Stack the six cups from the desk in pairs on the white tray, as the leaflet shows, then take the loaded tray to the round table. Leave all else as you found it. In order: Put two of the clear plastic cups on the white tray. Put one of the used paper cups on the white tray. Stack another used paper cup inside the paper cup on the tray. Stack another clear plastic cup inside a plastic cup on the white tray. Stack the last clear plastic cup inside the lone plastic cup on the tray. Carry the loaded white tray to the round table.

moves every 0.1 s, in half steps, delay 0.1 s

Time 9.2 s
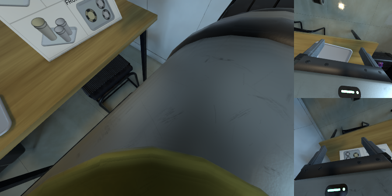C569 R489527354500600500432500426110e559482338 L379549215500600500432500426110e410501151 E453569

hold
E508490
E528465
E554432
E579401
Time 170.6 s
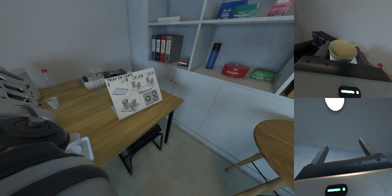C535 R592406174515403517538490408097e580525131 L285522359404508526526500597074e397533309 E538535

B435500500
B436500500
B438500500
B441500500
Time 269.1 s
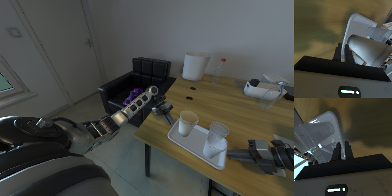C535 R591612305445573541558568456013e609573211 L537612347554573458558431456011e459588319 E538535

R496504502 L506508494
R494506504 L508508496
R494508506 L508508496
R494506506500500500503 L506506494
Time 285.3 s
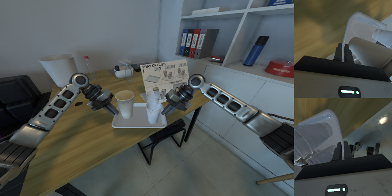C535 R522590344445584500584555501008e597562289 L461590344554584500584446501008e407573283 E500535

B498500478
B498500478
B499500477
B499500477
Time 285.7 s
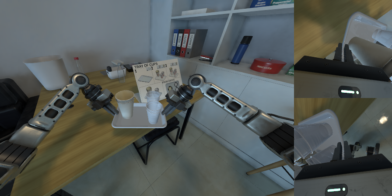C535 R522590344445584500584555501008e597562289 L461590344554584500584446501008e407573284 E500535

B498500477
B498500477
B498500477
B498500476
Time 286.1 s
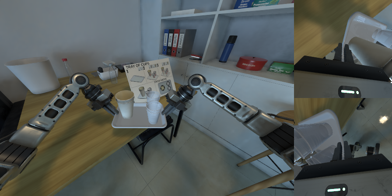C535 R522590344445584500584555501008e597562289 L461590344554584500584446501008e407573284 E500535

B498500476
B498500476
B498500476
B498500476
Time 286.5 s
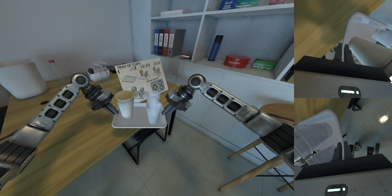C535 R522590344445584500584555501008e597562289 L461590344554584500584446501008e407573284 E500535

B498500476
B498501476
B498501475
L498500500 B498500475
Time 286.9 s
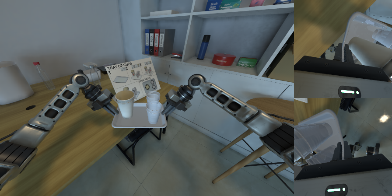C535 R522590344445584500584555501008e597562289 L461590344554584500584446501008e407573284 E500535

B498500475
B498500475
R502500500 B498500475
B498500475
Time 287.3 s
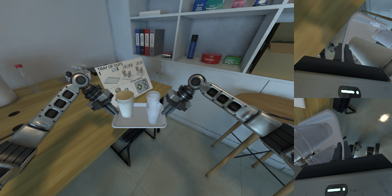C535 R522590344445584500584555501008e597562289 L462590344554584500584446501008e407573284 E500535

B499500475
B499500475
B498500475
B497500475
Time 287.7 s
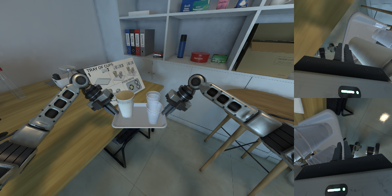C535 R522591344445584500584555501008e597562289 L462590344554584500584446501008e407573283 E500535

B498500475
B498500475
L498500502 B498500475
B498500475
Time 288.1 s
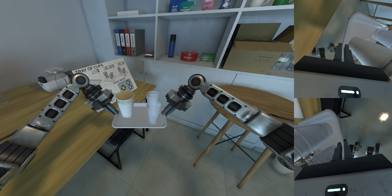C535 R522591344445584500584555501008e597562289 L462590344554584500584446501008e407573283 E500535

B498500475
B498500475
B498500475
B498500475
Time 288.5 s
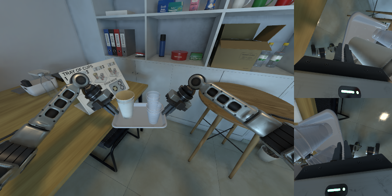C535 R522590344445584500584555501008e597562289 L462590344554584500584446501008e407573284 E500535

B498500476
B498500476
B498500476
B499500476
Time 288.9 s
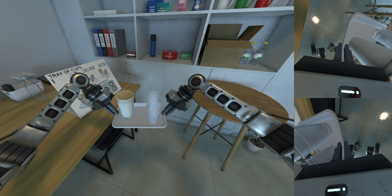C535 R522590344445584500584555501008e597562289 L462590344554584500584446501008e407573284 E500535

B499500476
B498500476
B498500476
B498500476
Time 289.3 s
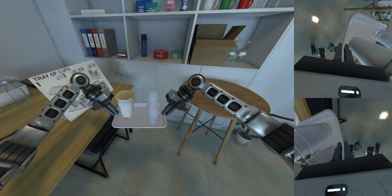C535 R522590344445584500584555501008e597562289 L462590344554584500584446501008e407573284 E500535

B498500476
B498500477
B498500477
B498500477
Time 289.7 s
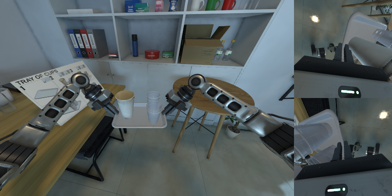C535 R522590344445584500584555501008e597562289 L462590344554584500584446501008e407573284 E500535

B498500478
B499500478
B499500478
B498500478
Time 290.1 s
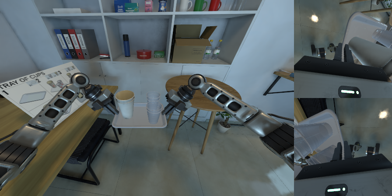C535 R522590344445584500584555501008e597562289 L462590344554584500584446501008e407573284 E500535

B498500479
B498500479
B498500479
B498500479
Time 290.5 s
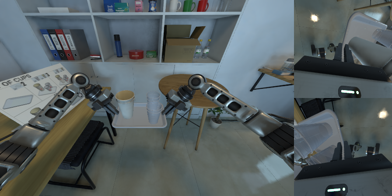C535 R522590344445584500584555501008e597562289 L462590344554584500584446501008e407573283 E500535

B499500480
B499500480
B499500480
B498500481
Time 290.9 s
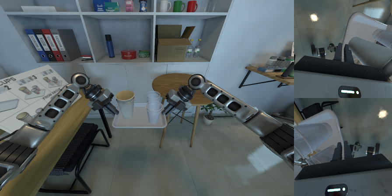C535 R522590344445584500584555501008e597562289 L462590344554584500584446501008e407573283 E500535

R500500500 L496500500 B498500482
B498500482
B499500482
B499500482
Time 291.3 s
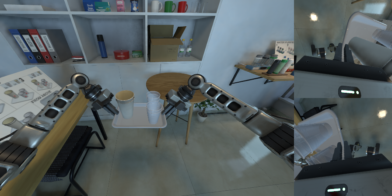C535 R522591344445584500584555501008e597562289 L461590344554584500584446501008e407573283 E500535

B499501482
B499501483
B499500484
B498499484
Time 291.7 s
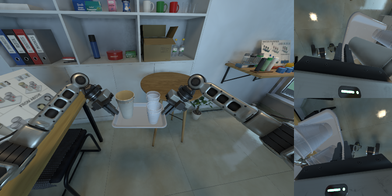C535 R522590344445584500584555501008e597562289 L461590344554584500584446501008e407573283 E500535

B498500484
B499500485
B499500485
B499500485
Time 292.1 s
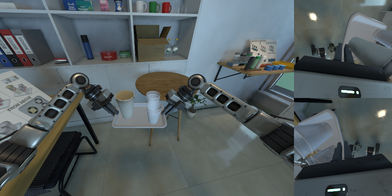C535 R522590344445584500584555501008e597562289 L461590344554584500584446501008e407573283 E500535

B499500486
B499500487
B499500487
B499500487
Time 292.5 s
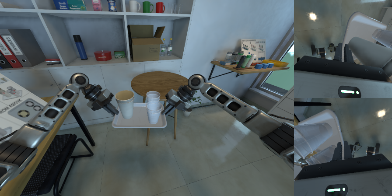C535 R522591344445584500584555501008e597562289 L461590344554584500584446501008e407573283 E500535

B499500488
B499500489
B499500489
B499500489
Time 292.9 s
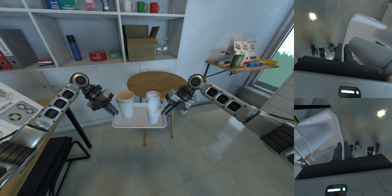C535 R522591344445584500584555501008e597562289 L461590344554584500584446501008e407573283 E500535

B499500490
B499500491
B500500491
B500500491
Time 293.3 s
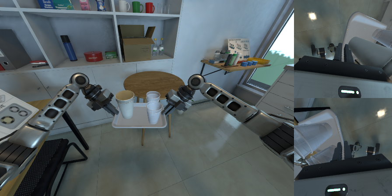C535 R522590344445584500584555501008e597562290 L461590344554584500584446501008e407573283 E500535

B499500492
B499500493
B500500493
B500500493
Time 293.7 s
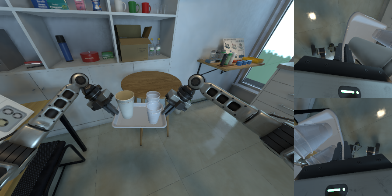C535 R522590344445584500584555501008e596562290 L461590344554584501584446501008e407573283 E500535

B499500494
B499500495
B500500495
B500500495
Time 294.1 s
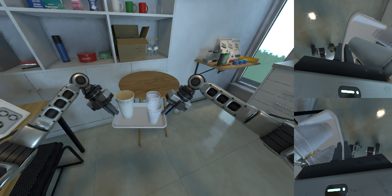C535 R522590344445584500584555501008e596562290 L461590344554584501584446501008e407573283 E500535

B500500496
B500500497
B500500497
hold
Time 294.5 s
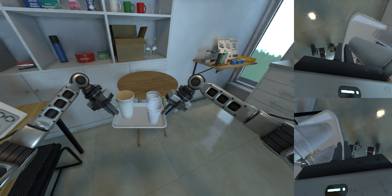C535 R522591344445584500584555501008e596562290 L461590344554584500584446501008e407573283 E500535

B499500499
hold
B500500499
hold
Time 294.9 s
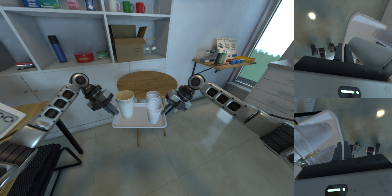C535 R522590344445584500584555501008e596562290 L461590344554584501584446501008e407573283 E500535

hold
hold
R500500500500500500500 L500500500
hold
B501500500
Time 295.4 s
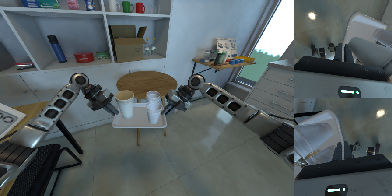C535 R522591344445584500584555501008e596562290 L461590344554584500584446501008e407573283 E500535

hold
B502500500
B503500500
B503500500
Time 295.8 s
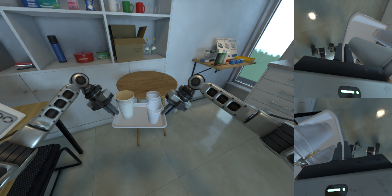C535 R522591344445584500584555501008e596562290 L461590344554584501584446501008e407573283 E500535

B503500500
B504500500
B505500499
B506500499
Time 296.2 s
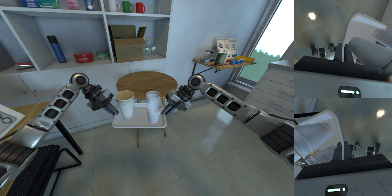C535 R522591344445584500584555501008e596562290 L461590344554584501584446501008e407573283 E500535

B506500500
B506500500
B506500500
B507500500
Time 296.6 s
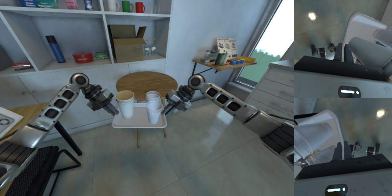C535 R522591344445584500584555501008e596562290 L461590344554584501584446501008e407573283 E500535

B508500500
B508500499
B509500499
B509500500
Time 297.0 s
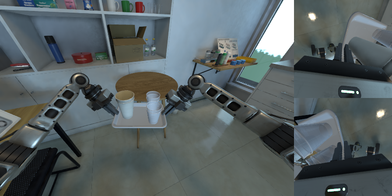C535 R522591344445584500584555501008e596562291 L461590344554584500584446501008e407573283 E500535

B510500500
B510500500
B510500499
B511500499
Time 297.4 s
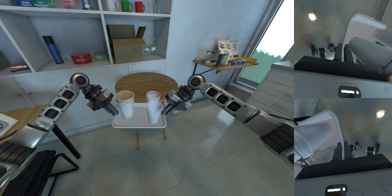C535 R522591344445584500584555501008e596562290 L461590344554584500584446501008e407573283 E500535

B511500500
B512500500
B512500499
B513500499
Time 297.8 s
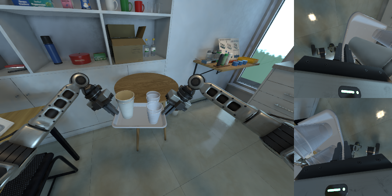C535 R522591344445584500584555501008e596562291 L461590344554584501584446501008e407573284 E500535

B513500500
B513500500
B513500499
B514500499
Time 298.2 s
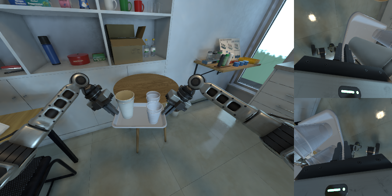C535 R522591344445584500584555501008e596562291 L461590344554584501584446501008e407573284 E500535

B515500500
B515500500
B515500499
B515500499
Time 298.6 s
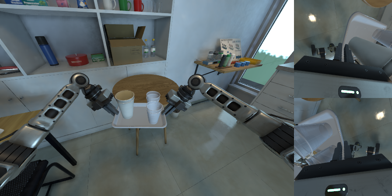C535 R522591344445584500584555501008e596562291 L461590344554584500584446501008e407573284 E500535

B515500499
B515500500
B516500500
B516500499
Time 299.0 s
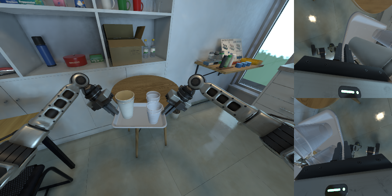C535 R522591344445584500584555501008e596562291 L461590344554584501584446501008e407573284 E500535

B516500499
B516500499
B517500499
B517500499
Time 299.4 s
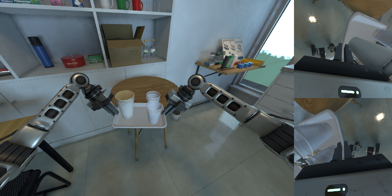C535 R522591344445584500584555501008e596562291 L461590344554584501584446501008e407573284 E500535

B517500500
B517500500
B517500499
B517500499
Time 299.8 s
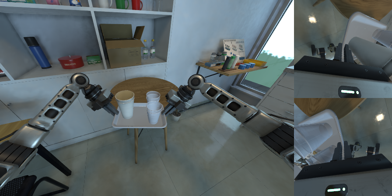C535 R522591344445584500584555501008e596562291 L461590344554584501584446501008e407573284 E500535

B517500499
B517500499
B518500500
B518500500
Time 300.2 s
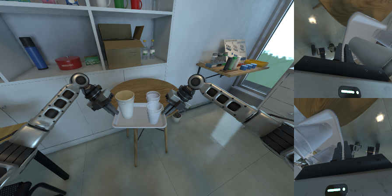C535 R522591344445584500584555501008e596562291 L461590344554584501584446501008e406573284 E500535

B517500499
B517500499
B517500499
B517500499
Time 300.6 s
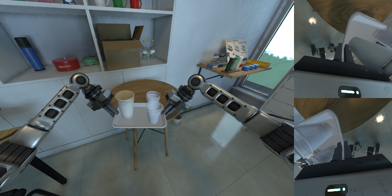C535 R522591344445584500584555501008e596562291 L461590344554584501584446501008e407573284 E500535

B517500499
B517500500
B517500500
B517500499
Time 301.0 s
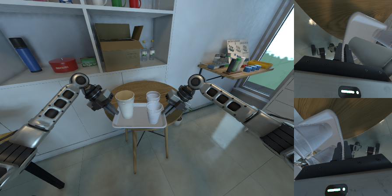C535 R522591344445584500584555501008e596562291 L461590344554584500584446501008e407573284 E500535

B517500499
B517500499
B516500500
B516500500
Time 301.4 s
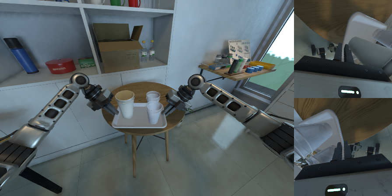C535 R522591344445584500584555501008e596562291 L461590344554584500584446501008e407573284 E500535

B516500499
B516500499
B515500499
B515500499
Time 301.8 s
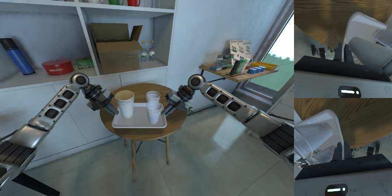C535 R522591344445584500584555501008e596562291 L461590344554584500584446501008e407573284 E500535

B515500500
B515500500
B515500499
B514500499
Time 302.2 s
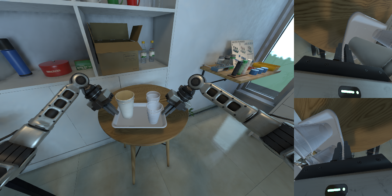C535 R522591344445584500584555501008e596562291 L461590344554584501584446501008e407573284 E500535

B513500500
B513500500
B513500499
B513500499
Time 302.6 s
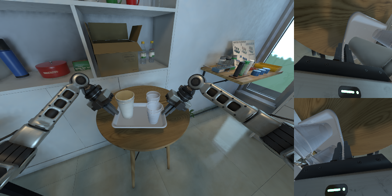C535 R522591344445584500584555501008e596562291 L461590344554584501584446501008e407573284 E500535

B513500499
B512500500
B511500500
B511500500
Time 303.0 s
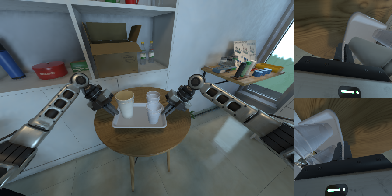C535 R522591344445584500584555501008e596562290 L461590344554584500584446501008e407573283 E500535

B511500499
B510500499
B509500500
B509500500
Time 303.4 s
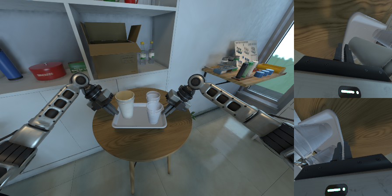C535 R522591344445584500584555501008e596562290 L461590344554584500584446501008e406573283 E500535

B509500500
B509500499
B508500499
B507500500
